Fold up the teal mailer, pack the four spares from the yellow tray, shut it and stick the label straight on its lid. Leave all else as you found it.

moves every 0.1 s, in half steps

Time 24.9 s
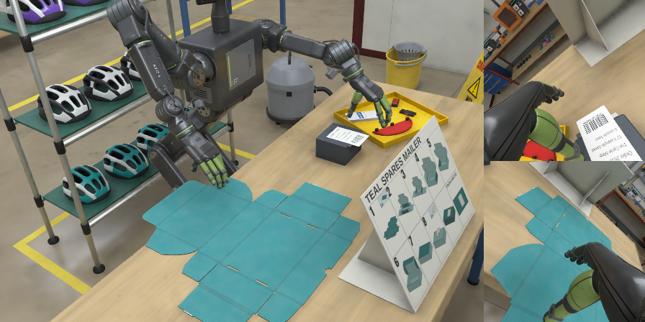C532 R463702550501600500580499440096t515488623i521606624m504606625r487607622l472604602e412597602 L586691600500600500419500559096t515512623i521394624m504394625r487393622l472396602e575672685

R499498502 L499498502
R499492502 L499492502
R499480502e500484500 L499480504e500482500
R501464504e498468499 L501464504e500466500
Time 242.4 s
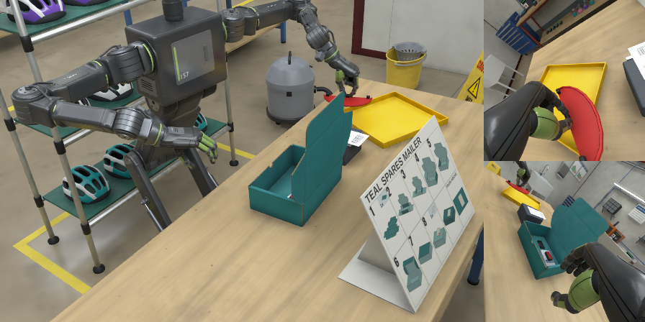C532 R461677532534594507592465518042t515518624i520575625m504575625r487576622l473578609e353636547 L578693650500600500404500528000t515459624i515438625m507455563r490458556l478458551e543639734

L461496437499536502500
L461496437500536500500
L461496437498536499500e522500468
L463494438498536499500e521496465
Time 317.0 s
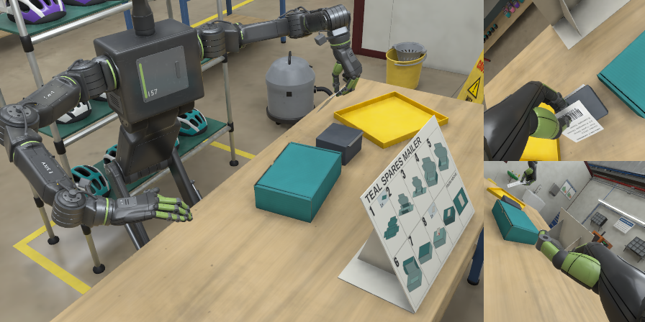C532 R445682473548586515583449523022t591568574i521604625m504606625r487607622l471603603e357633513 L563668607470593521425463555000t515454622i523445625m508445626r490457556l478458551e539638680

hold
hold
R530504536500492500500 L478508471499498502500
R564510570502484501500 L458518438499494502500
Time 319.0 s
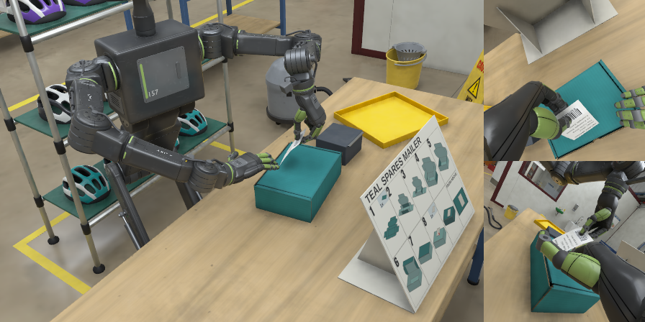C532 R497698537534586537566450556022t591568574i521604625m504606625r487607622l471603603e399640513 L529680559460590515419457540000t514455622i521445624m505447625r490457556l478458551e541642635

hold
hold
L503512499493508508500
L506524496486516514500
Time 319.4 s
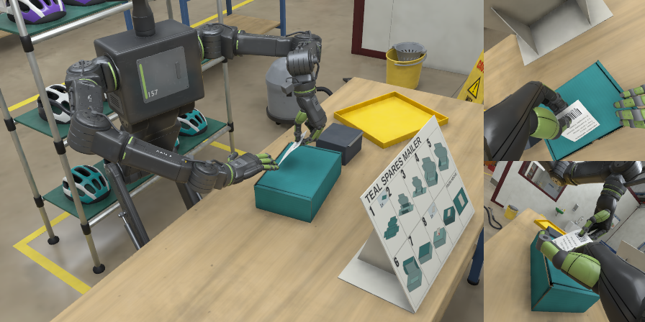C532 R497698537534586538566450556022t591568574i521604625m504606625r487607622l471603603e399640513 L529682558457589514423455545000t514455622i521445624m505447625r490457556l478458551e541643636

L508528496490512511500e503514516
L508526496497506509500t503486494m499517488
L513524494502502511500
L519524490507500515500
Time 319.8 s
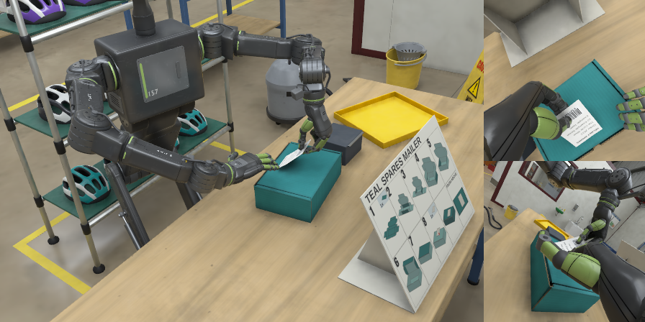C532 R497698537534586538566450556022t591568574i521604625m504606625r487607622l471603603e399640513 L532688556449585514429449549000t515456623i521445624m506448625r490457556l478458551e541646638

L521526488510500519500
L516530491510500520500
L513530492510500520500
L515530495510500519500t501485494m498515490
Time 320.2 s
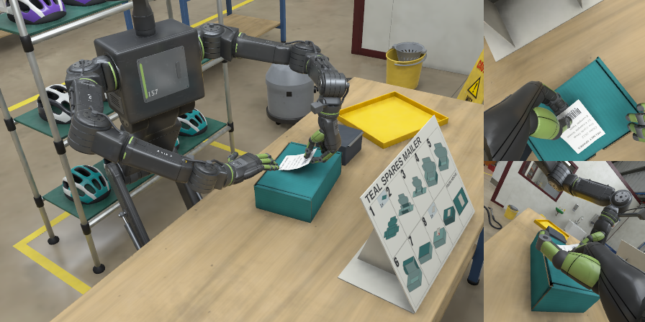C532 R497698537534586538566450556022t591568574i521604625m504606625r487607622l471603603e399640513 L536694554436574521439435544000t515456623i521445624m506448624r490457556l478458551e539649632

L512532496509500516500
L510530497508500513500
L505518498504500508500
hold
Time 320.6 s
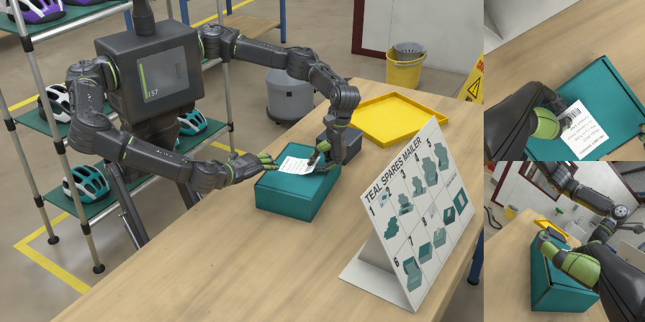C532 R497698537534586538566450556022t591568574i521604625m504606625r487607622l471603603e399640513 L538700554430567524445428541000t515457623i521445624m507449624r490457556l478458551e537652626

hold
hold
R510506520
R524514540
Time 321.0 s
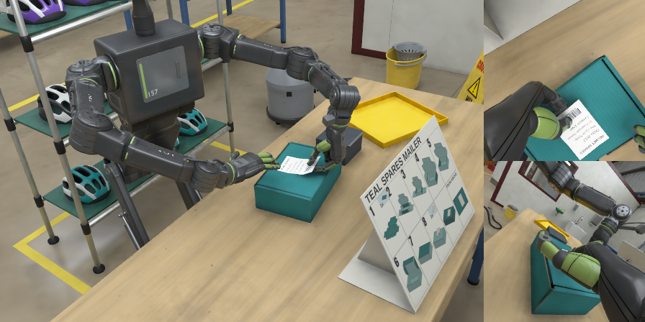C532 R498700540534586538566450556022t591568574i521604625m504606625r487607622l471603603e399640514 L538700554430568524444428541000t515457623i521445624m507449624r490457556l478458551e537652626

R534518548
R536518547
R533518546
R530516542
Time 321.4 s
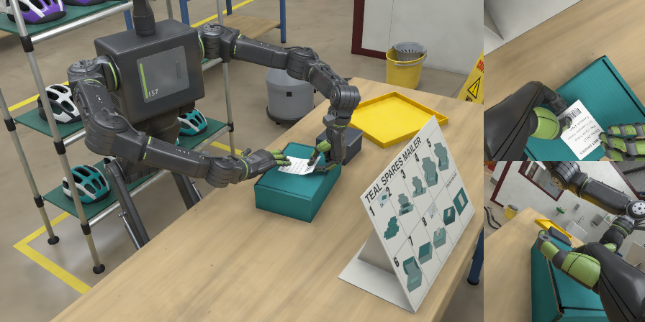C532 R507704550533586538566450556022t591568574i521604625m504606625r487607622l471603603e407643516 L538700554430568524444428541000t515457623i521445624m507449624r490457556l478458551e537652626

R523516538
R516516531
R509518518 L497498501502500501500
R499520508501498498500
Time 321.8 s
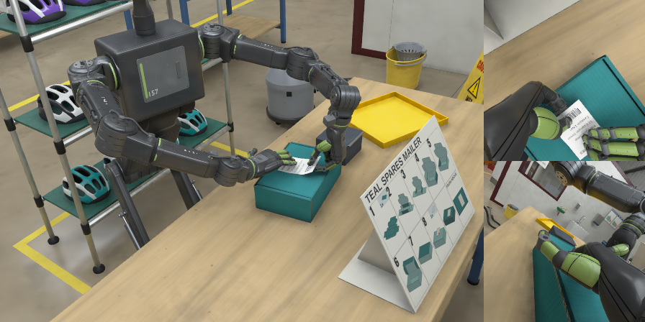C532 R510708555534586538566450556022t591568574i521604625m504607625r487607622l471603603e412647519 L538700554430567525445427541000t515457623i521445624m507448624r490457556l478458551e536652626

R496520501
R494520500500500500500i501502499
R496516501i501502499m500497501 Lt500483493
Rm499494502r501499500
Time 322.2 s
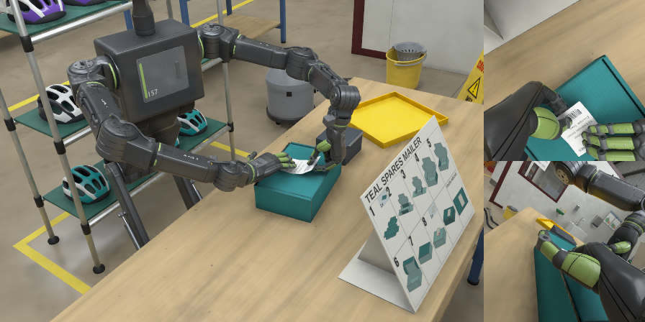C532 R510710555535585539565448556025t591568574i521607624m504610624r487608621l471603603e412650519 L538700554430567525445427541000t515457623i521446623m507448624r490457556l478458551e536652626

Ri501502500m499491503r501498500
Ri501503499m499488503r501497500
Rm499485503r501496500
Ri500499501m499484502r500497501
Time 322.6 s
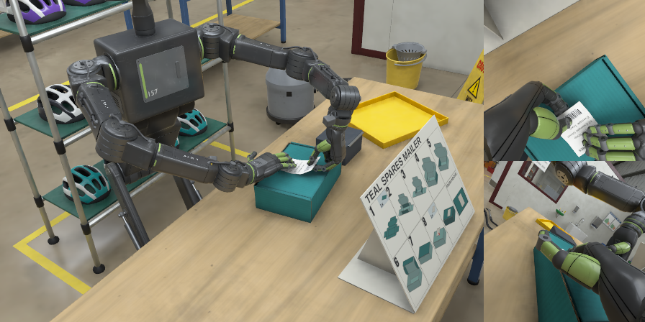C532 R510710555536585539564447556026t591568574i522610623m504609625r488605621l471603603e412651519 L538700554430567525445427541000t515457623i521446623m507448624r490457556l478458551e536652625

Ri499497501m499483502 Lt500487495i500508497m498512493
R496512501i499497501m499483502r499500502 L500496500t500496499i500503499m499504498
Rm499483502r499501501 L501494498t500501500i500499500m500499500
Rm500483501r498503500 L501494498t500503500i500497500m500497500
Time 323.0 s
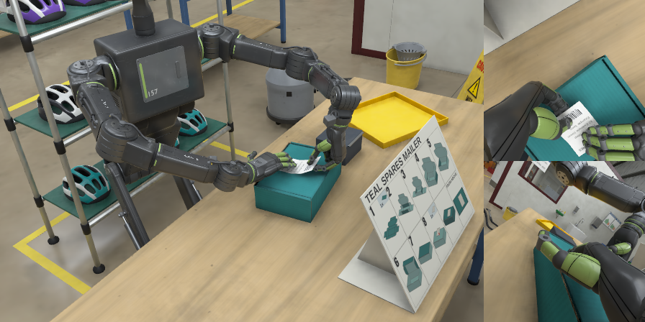C532 R510710555536585539564447556024t591568574i521607624m503608625r487606623l471603603e412651519 L538699554430567525445427541000t515459624i522445624m507447625r490457556l478458551e536652625

Rr498503499 L503492497t500505500i500495500m501495500
Rm501483502r499503498 L508490494t500510501i500490501m500489500r500502504l501502502
Rm502484502r501501499 L515488493i501489501m500488500l501503503
Rm503485502r501499500 L518484491i501489501m499489499r500502507l501502505
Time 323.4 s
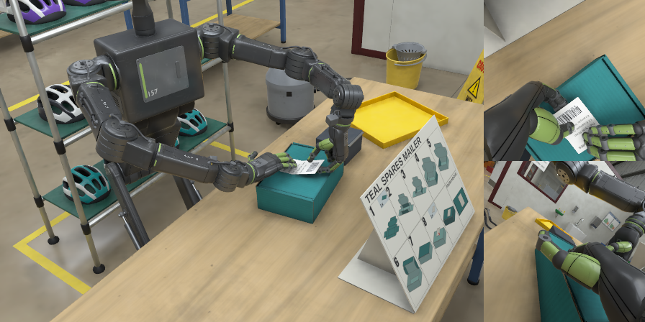C532 R510710555536585539565447555024t591568574i521607624m502607625r487609621l471603603e412651519 L540698553430567525445427540017t515468624i523434625m507437625r490459559l479461553e536651623

Rm505485502 L516480491t500503500i501497500m499492499r500500504
Rm506485502r501498500 L513476492i501504500r500500503l500500503
Rm506485502 L510472495m499498499r500500502
Rm505486503 L510468497i500505500m500502500r500500502l500500502
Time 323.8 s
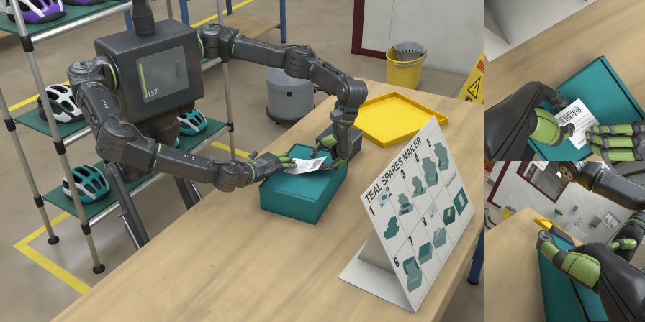C532 R510710555536585539565447555024t591568574i521606624m506608625r487607621l471603603e412651519 L542695552430567526445427540021t515469624i524435625m506431624r490459563l478461557e535649621

Rm502486503 L510466497i500503500m500505501r500500502
Rm498486503r500498501 L509464499498498499500r500500502l501500502
Rm494487502r500498502 L505466504
Rm492486502 L504464508r500501501
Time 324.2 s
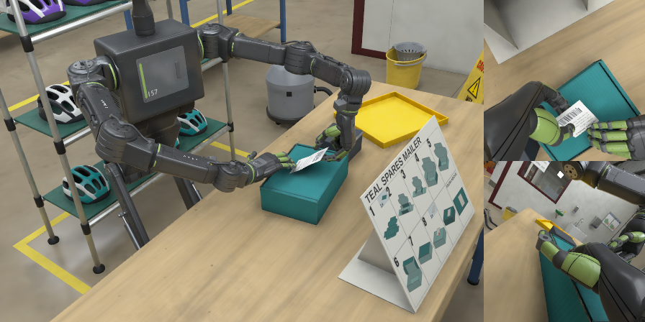C532 R510710555536585539564447555024t591568574i521606624m506607625r488606622l471603603e411651519 L544687552430567524444427540017t515469624i524438625m506436625r490459565l479461559e535645620

Rm492486502r500500501 L504466508
Rm492486501r500500499 L501478504
Rm494486501r500501499
Rm496486501 Li501499500
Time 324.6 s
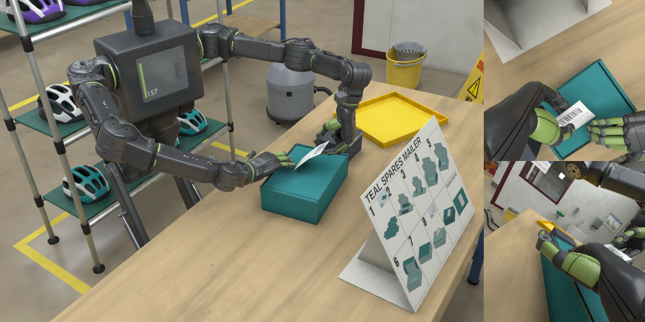C532 R510710556536585540563447556023t591568574i521606624m501606625r488606622l471603603e412651519 L544683553430567524444427541017t515469624i524438625m506436625r490460566l479461559e535643620

Rm499487502 L500500500
Rm502487502
Rm504487503
Rm505487503
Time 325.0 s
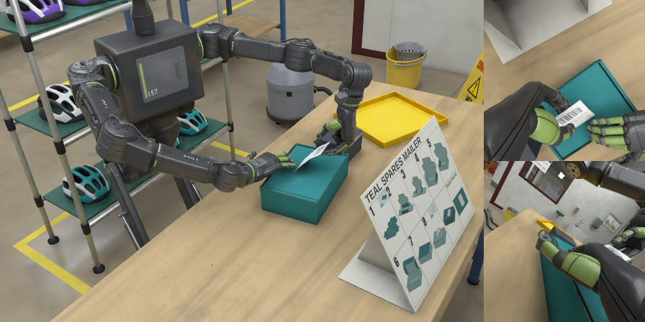C532 R510710555536585539564447556023t591568574i521606624m503607625r488607622l471603603e412651519 L545683552430567524445427541018t515469624i524437625m506436625r490460566l479461559e535643620

Rm504487503 Li499500500
hold
R495508502m500486502 L497496501
R496494505m498485502 L496490501i500499500
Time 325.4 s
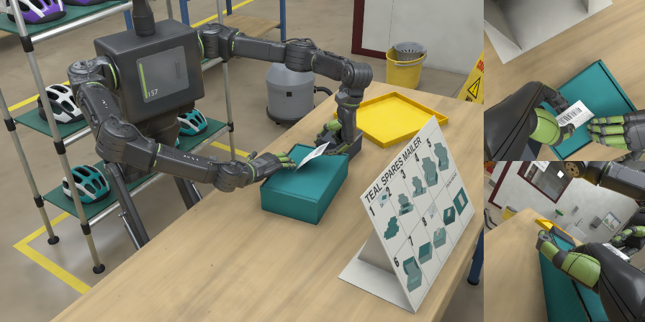C532 R510710555536585539565447555024t591568574i521606624m507607626r488607622l471603603e412651519 L545683552430567524445427540018t515469624i524437625m506436625r490460566l479461559e535643620

R492480497m496485501 L496484501
R481470476m494489500 L495480502
R469468457m494499498 L490480505499500497500
R466468447499502502500m499510499 L476484508498500489500e512492527
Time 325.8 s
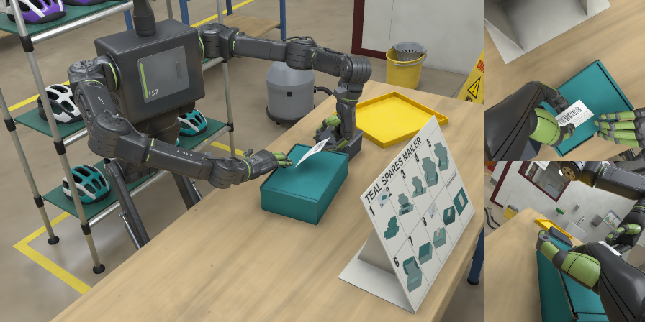C532 R506704549534586538566449556018t591568574i521606624m500595626r487607622l471603603e408645517 L544680553431568524443429541018t515469624i524436625m506436625r490460566l479461559e536642621

R465470443m502512499 L466488513496498482500i500501500
R466472439m503509500 L460488516497496480500
R471478445 L461490514497496480500
R484486469m501502500 L462488510497498480500
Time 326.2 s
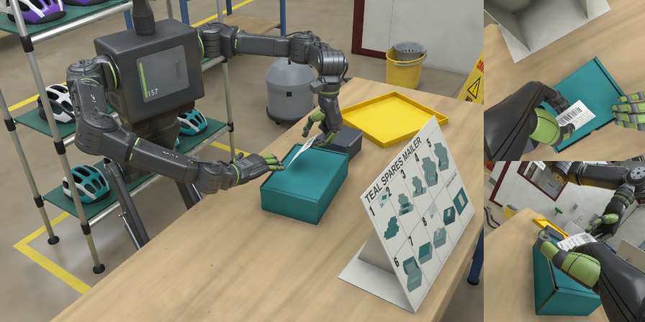C532 R500699536534586538566450555023t591568574i521606624m503606626r488607622l471603603e402641514 L536678555443579520432440541018t515469624i524437625m506436625r490460566l479461559e539641630

R493494491 L468490506498498482500
L482494504
L495496502499500497500
hold
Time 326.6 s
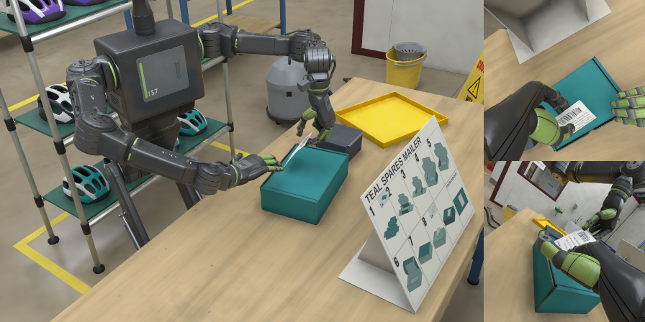C532 R500699536534586538566450555023t591568574i521606624m504606626r488607622l471603603e401641514 L533677556448583519428445541018t515469624i524437625m506436625r490460566l479461559e540641632

L497498501500500500500
hold
R497498501
hold
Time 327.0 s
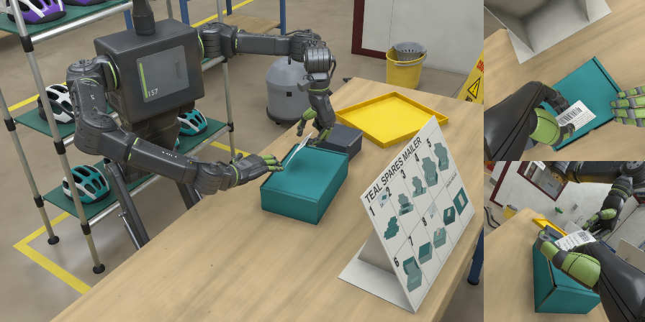C532 R500699536534586538566450555023t591568574i521606624m504606626r488607622l471603603e402641514 L533677556448583519428445541018t515469624i524437625m506436625r490460566l479461559e540641632

hold
L499508502498506506500
L501518503496514511500
L504524499
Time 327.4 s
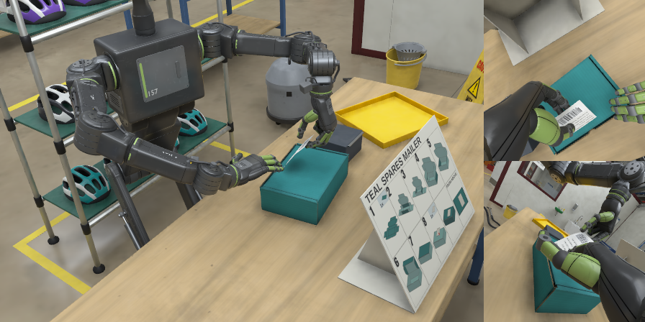C532 R500699536534586538566450555023t591568574i521606624m504606626r488607622l471603603e402641514 L534680556445581521433442546018t515469624i524437625m506436625r490460566l479461559e540642633

L506522496499504504500
L512520491
L516518491501500503500i500499500
L518522491501500503500
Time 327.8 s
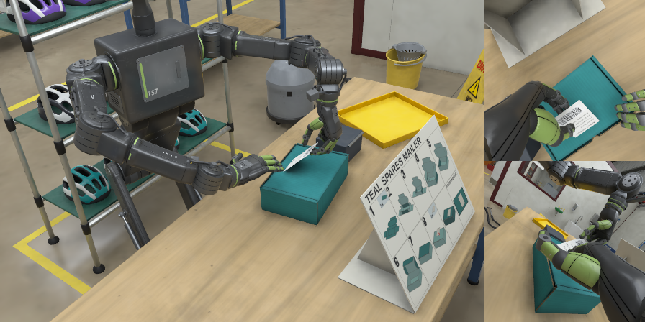C532 R500699536534586538566450555023t591568574i521606624m504606626r488607622l471603603e402641514 L537685554443579522435440547018t515469624i524437625m506436625r490460566l479461559e539645631

L517524493501500503500
L515526495
L512526496
L508526496500500500500i500501500
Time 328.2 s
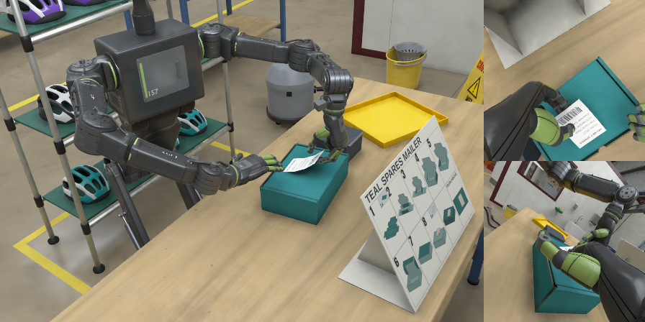C532 R500699536534586538566450555023t591568574i521606624m504606626r488607622l471603603e402641514 L541691553442578522436439546018t515469624i524436625m506436625r490460566l479461559e538647629

L503526497
L501526498
L499522497
L498512499
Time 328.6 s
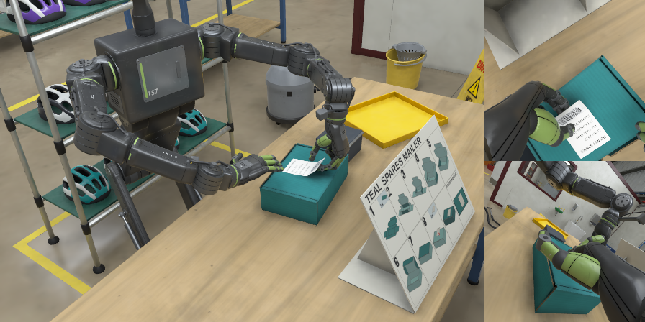C532 R500699536534586538566450555023t591568574i521606624m504606626r488607622l471603603e402641514 L541697552442578522436439546018t515469624i524437625m506436625r490460566l479461559e538650628

hold
hold
hold
hold
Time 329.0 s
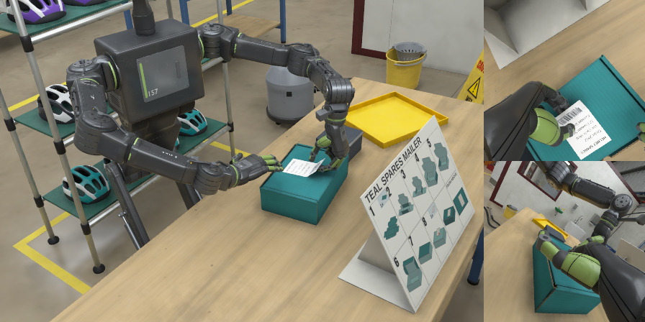C532 R500699536534586538566450555023t591568574i521606624m504606626r488607622l471603603e401641514 L541697552442578522436439547018t515469624i524437625m506436625r490460566l479461559e538650628

R517506523
R535516544
R541518553 Li500499501
R540516548
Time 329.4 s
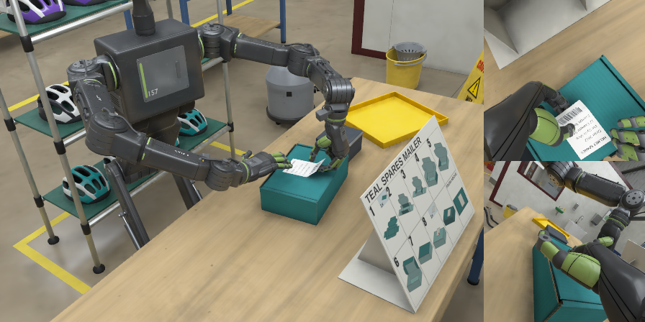C532 R507703545533586538566450555023t591568574i521606624m504606626r488607622l471603603e407644517 L542697552442578522436439547018t515469624i524436626m506436625r490460566l479461559e538650628

R537518545
R533520539
R518522526 Li500501499
R503522510
